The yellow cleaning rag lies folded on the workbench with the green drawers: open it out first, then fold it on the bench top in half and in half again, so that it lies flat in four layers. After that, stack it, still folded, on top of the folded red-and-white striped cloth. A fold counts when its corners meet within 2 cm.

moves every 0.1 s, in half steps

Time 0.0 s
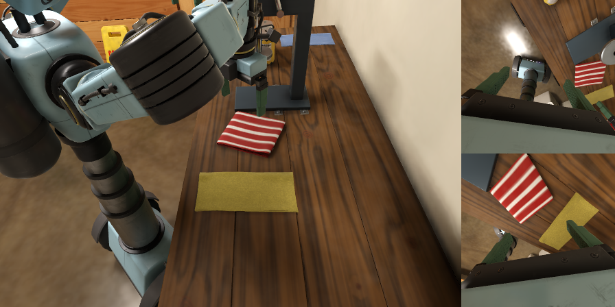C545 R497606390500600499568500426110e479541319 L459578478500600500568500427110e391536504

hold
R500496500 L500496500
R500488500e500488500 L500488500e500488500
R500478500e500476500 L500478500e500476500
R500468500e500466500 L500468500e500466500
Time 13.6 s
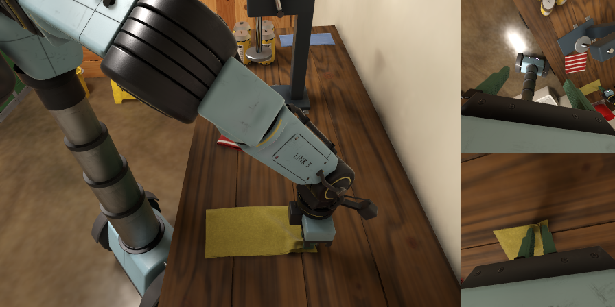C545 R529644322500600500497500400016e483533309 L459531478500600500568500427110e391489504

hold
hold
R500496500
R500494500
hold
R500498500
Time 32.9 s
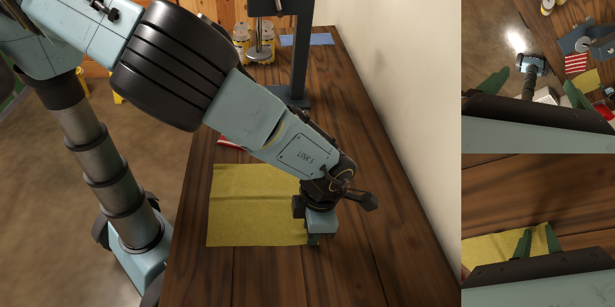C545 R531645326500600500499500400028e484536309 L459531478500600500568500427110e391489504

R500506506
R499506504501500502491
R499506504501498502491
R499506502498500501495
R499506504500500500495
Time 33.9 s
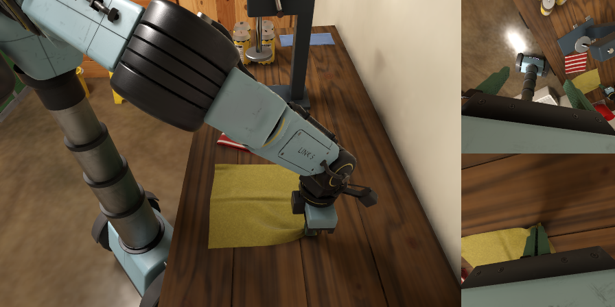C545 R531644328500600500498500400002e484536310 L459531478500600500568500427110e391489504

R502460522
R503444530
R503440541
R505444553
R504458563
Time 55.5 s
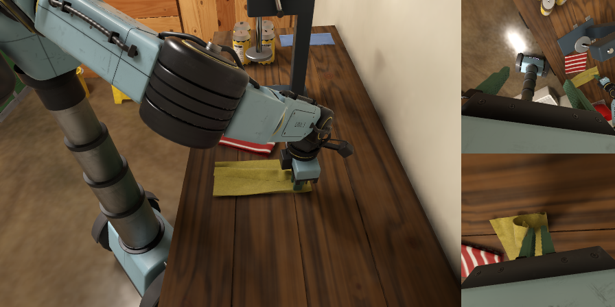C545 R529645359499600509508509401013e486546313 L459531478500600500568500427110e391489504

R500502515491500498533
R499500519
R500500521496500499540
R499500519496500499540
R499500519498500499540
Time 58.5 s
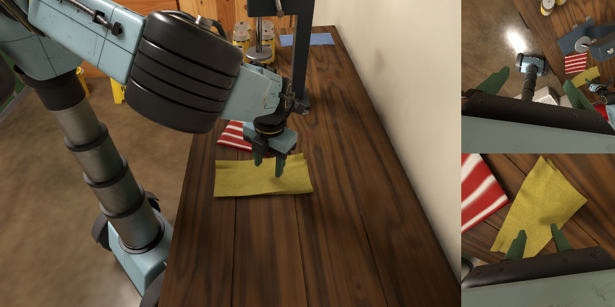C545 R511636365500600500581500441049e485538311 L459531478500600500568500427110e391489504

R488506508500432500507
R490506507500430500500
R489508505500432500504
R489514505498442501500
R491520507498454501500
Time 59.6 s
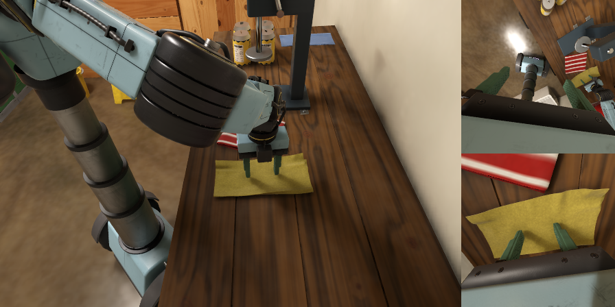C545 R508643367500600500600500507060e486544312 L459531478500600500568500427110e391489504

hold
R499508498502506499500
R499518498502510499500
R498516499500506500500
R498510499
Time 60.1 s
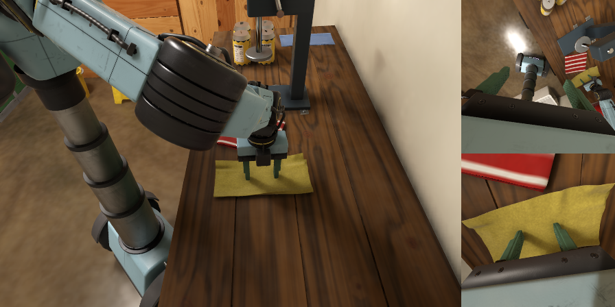C545 R508645367500600500600500502060e485545312 L459531478500600500568500427110e391489504

R500508500
R499510498
hold
R499510498500500500490
R499508498
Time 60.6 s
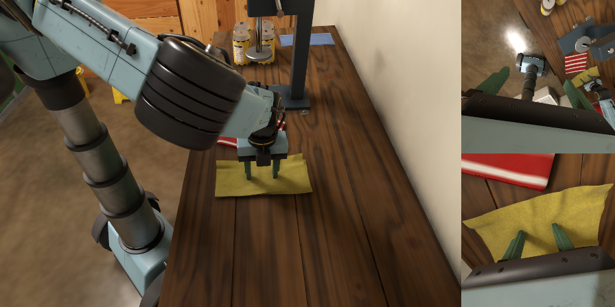C545 R508645367500600500600500502051e485546313 L459531478500600500568500427110e391489504

R499508498500498500490
R499508498500500500490
R499508498500502500490
R498508499500500500490
R498508499498498501490
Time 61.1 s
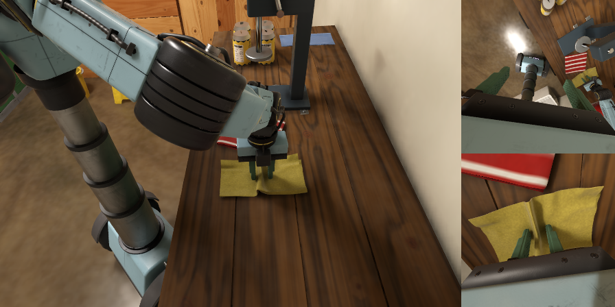C545 R508645367500600500600500503026e485546313 L459531478500600500568500427110e391489504

R499508498498500501490
R500508500
hold
hold
R500500500500500500497
R500494500500500500490
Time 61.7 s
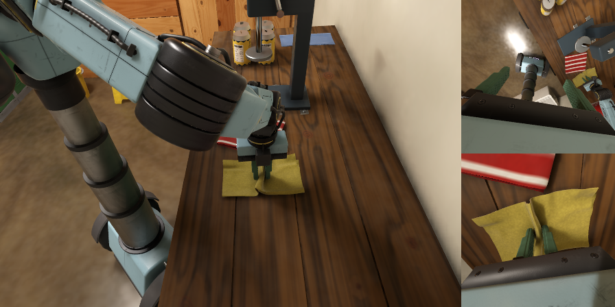C545 R508645367500600500600500502019e485546313 L459531478500600500568500427110e391489504

R500492500
R500494500
hold
R500498500500500500494
R500500500500500500494
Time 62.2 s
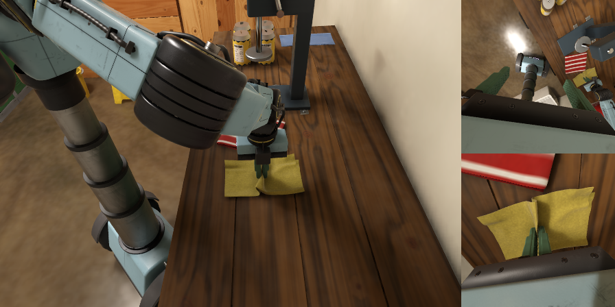C545 R508644367500600500600500502003e485545312 L459531478500600500568500427110e391489504

R500500500
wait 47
R500498500
R500490500
R500478500
R502464499
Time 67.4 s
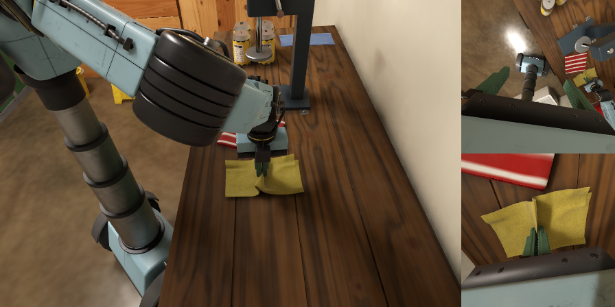C545 R508642367500600500600500502003e485543312 L459531478500600500568500427110e391489504

R502456499
R500460500
R501472502
R500486500
hold
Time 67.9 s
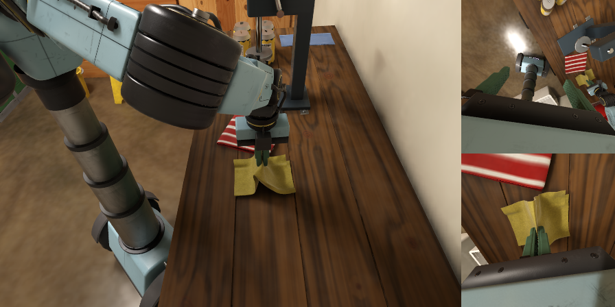C545 R508633367500600500600500502003e485536310 L459531478500600500568500427110e391489504

hold
hold
R500490500
R500478500
R497462497
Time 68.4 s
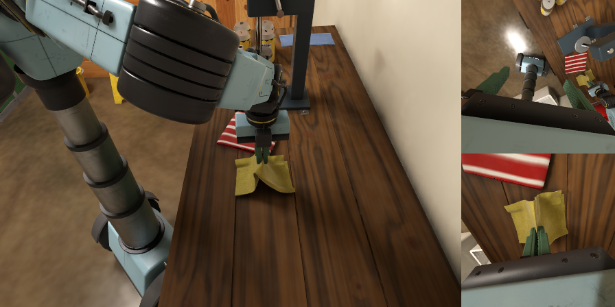C545 R508630367500600500600500502003e484535310 L459531478500600500568500427110e391489504

R491450492
R487446483
R481452478
R482464482
R488476489
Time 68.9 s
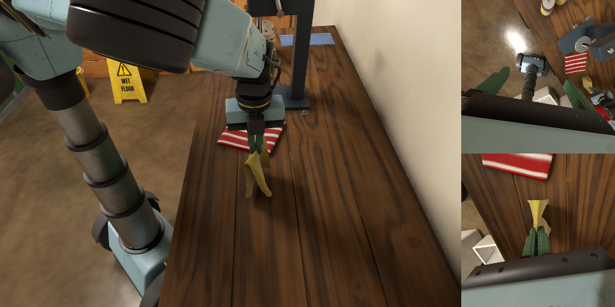C545 R503617362500600500600500502003e480520307 L459531478500600500568500427110e391489504

R494490493
hold
R500500500
hold
hold
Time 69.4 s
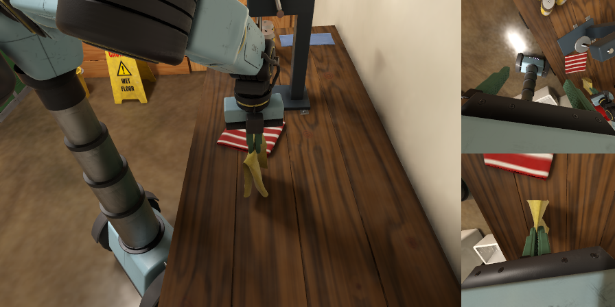C545 R503617362500600500600500502003e480518307 L459531478500600500568500427110e391489504

hold
hold
hold
hold
hold
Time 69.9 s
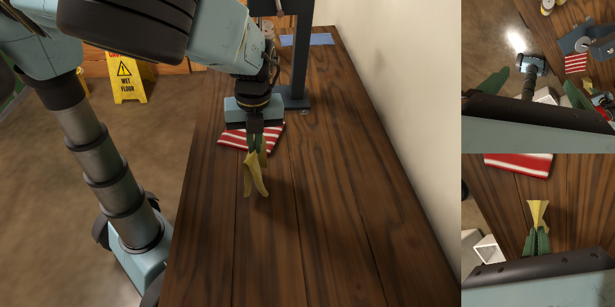C545 R503617362500600500600500502003e480518307 L459531478500600500568500427110e391489504

hold
hold
hold
hold
hold
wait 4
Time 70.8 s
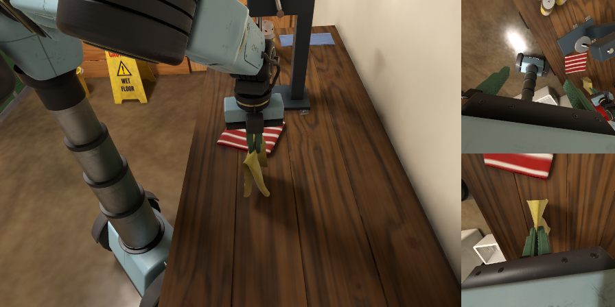C545 R503617362500600500600500502003e480518307 L459531478500600500568500427110e391489504

R513500501
R529500500
R549500498
R566500498
R571500500
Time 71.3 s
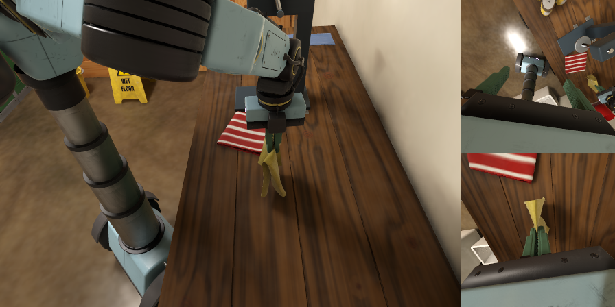C545 R515617362500600500600500502003e481523308 L459531478500600500568500427110e391489504

R573500500
R573500500
R570502499
R564504498
R552504500
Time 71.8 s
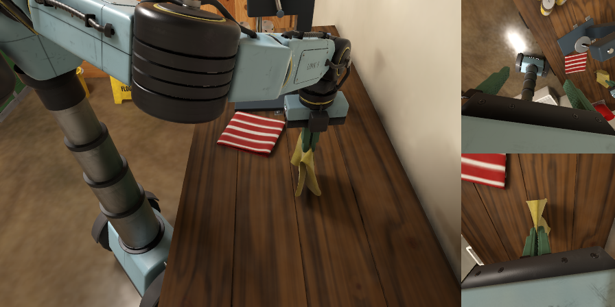C545 R534617362500600500600500503003e486535311 L459531478500600500568500427110e391489504

R516512499
R477520498
R449524498
R435528498
R429530500
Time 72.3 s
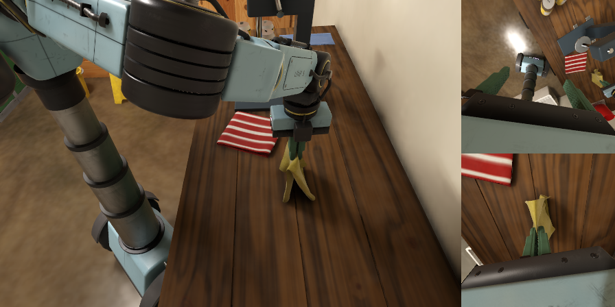C545 R524623361500600500600500503003e485534310 L459531478500600500568500427110e391489504

R431532499
R433536498
R435542500
R440546501
R446548501
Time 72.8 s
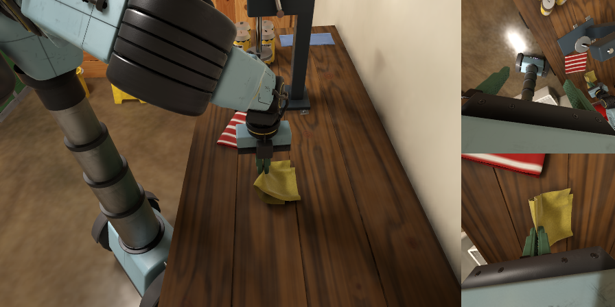C545 R507635361500600500600500502003e484532309 L459531478500600500568500427110e391489504

R452546499
R458544500
R470534498
R481522499502500499516
R490510501
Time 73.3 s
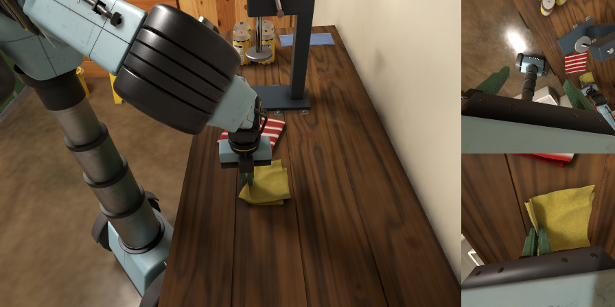C545 R498644361500600500600500502012e484537310 L459531478500600500568500427110e391489504

hold
hold
R500498500500500500504
R496498499
R492496500500500500504
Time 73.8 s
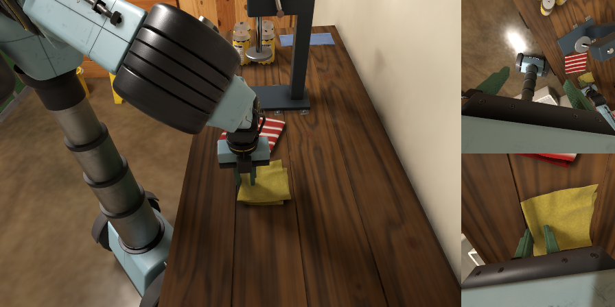C545 R497644361500600500600500502027e484537310 L459531478500600500568500427110e391489504

R489488499
R487480499
R492478500
R496480499
R498488501
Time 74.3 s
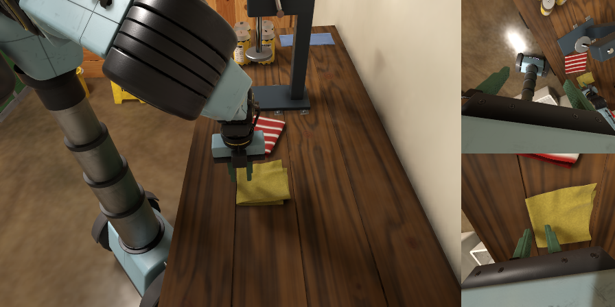C545 R495639361500600500600500502027e484532309 L459531478500600500568500427110e391489504

hold
hold
R508496500500514500504
R518492499500530500508
R531490499500546500500
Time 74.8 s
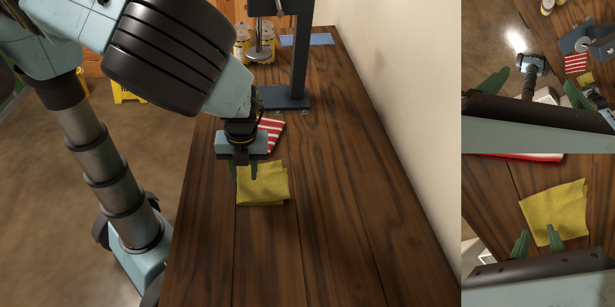C545 R498637361500600500599500487035e484531309 L459531478500600500568500427110e391489504

R537490500501562502500
R541494499501570502500
R544500500500570500500
R544502500500570500500
R541502499500570500500
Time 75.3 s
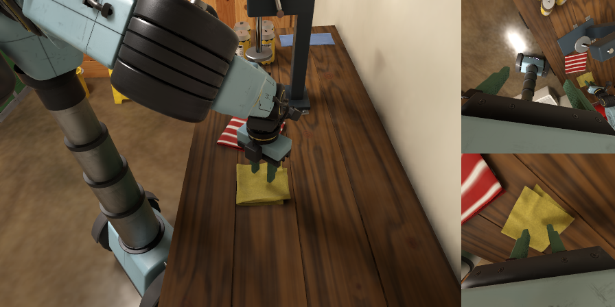C545 R509636361500600500570500428035e484534310 L459531478500600500568500427110e391489504

R541502499500572500500
R544502500500572500500
R544502500500570500500
R541504499500568500500
R533510499500558500500
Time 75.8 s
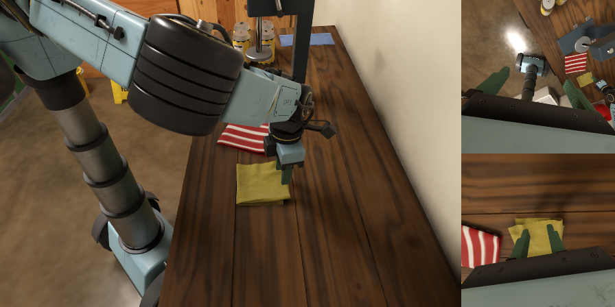C545 R521637361500600501510501401035e485539311 L459531478500600500568500427110e391489504

R525518499500542500500
R513522501498524501500
R504520501
R502510499
hold
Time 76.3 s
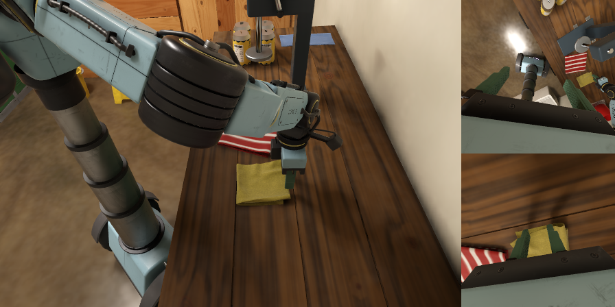C545 R524641361499600500495500400035e486545313 L459531478500600500568500427110e391489504

hold
R498502501
R496514499
R494526500
R496522499
R500512500
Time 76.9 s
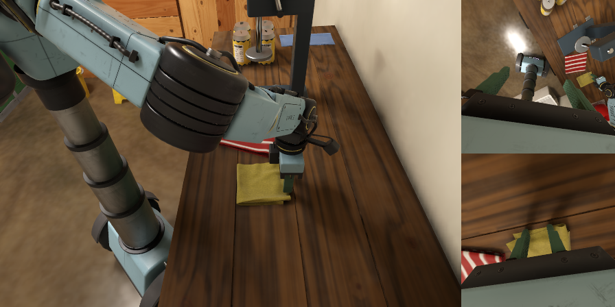C545 R523645361500600500495500400035e486547313 L459531478500600500568500427110e391489504

hold
hold
hold
R498506501502500499490
hold
R498504501500498500490
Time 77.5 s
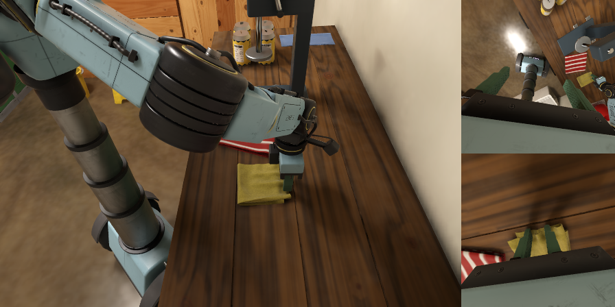C545 R523645360500600500495500400019e486547313 L459531478500600500568500427110e391489504

R498506501500500500490
R498506501500502500491
R498506501500500500492
R498506501500498500495
hold
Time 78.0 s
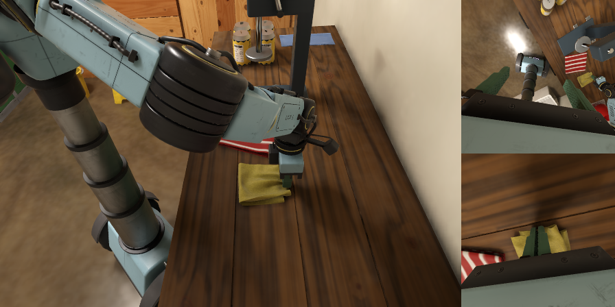C545 R523645361500600500495500400003e486547313 L459531478500600500568500427110e391489504

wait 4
R498498501
R496488499
R494474500
R489464499500502500500
R487470499
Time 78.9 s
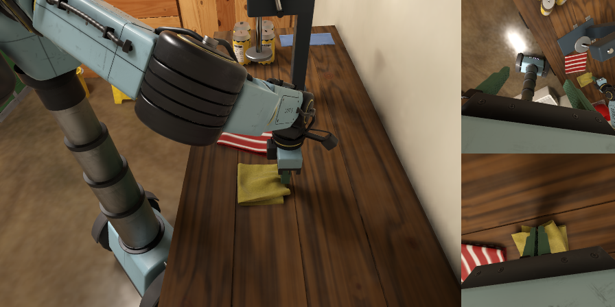C545 R521640360500600500495500400003e485542312 L459531478500600500568500427110e391489504

R489482499
R496492499
hold
hold
hold
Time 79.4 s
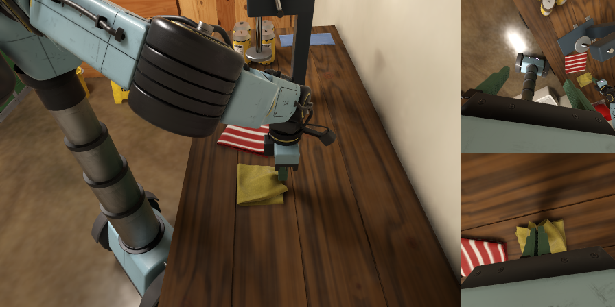C545 R520638360500600500495500400003e485540311 L459531478500600500568500427110e391489504

R494494500
R487488499
R477482500
R469480501
R463484502
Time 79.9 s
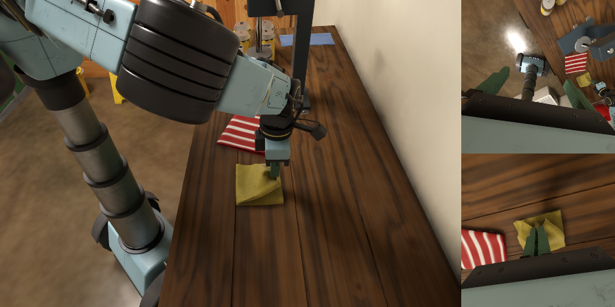C545 R514634360500600500495500400003e484535310 L459531478500600500568500427110e391489504

R463488502
R470492503
R480496502
R490498501
R498500499502500501500
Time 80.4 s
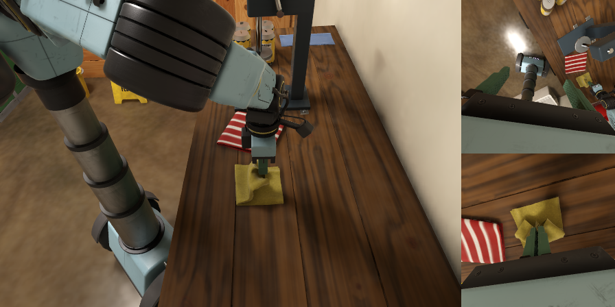C545 R508632361500600500495500400003e484530309 L459531478500600500568500427110e391489504

R500500500
R500500500500500500500
hold
hold
R510500499
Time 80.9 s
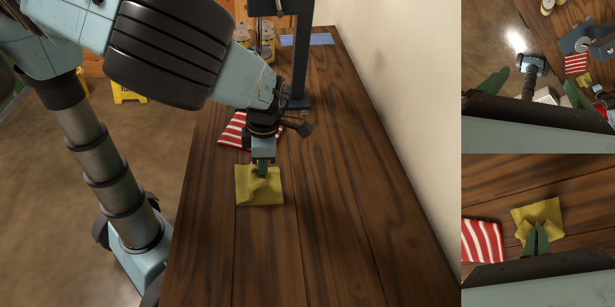C545 R508632360500600500495500400003e484530309 L459531478500600500568500427110e391489504

R523502500
R535506498
R541510497
R541518497
R535526498
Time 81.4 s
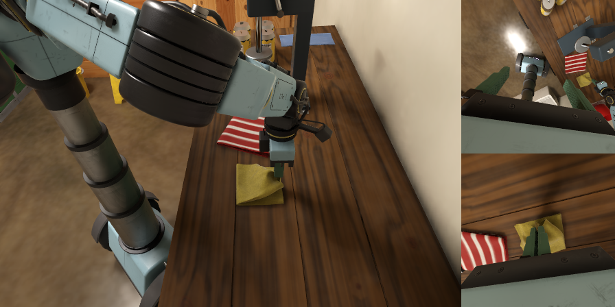C545 R518636360500600500495500400003e485536310 L459531478500600500568500427110e391489504

R522528498
R512522499
R504512499
hold
hold
hold
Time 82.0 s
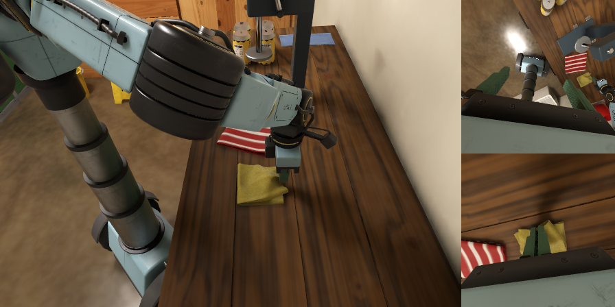C545 R521639360500600500495500400003e485541311 L459531478500600500568500427110e391489504

R497500497
R492502494
R485504490
R482504488
R485502490
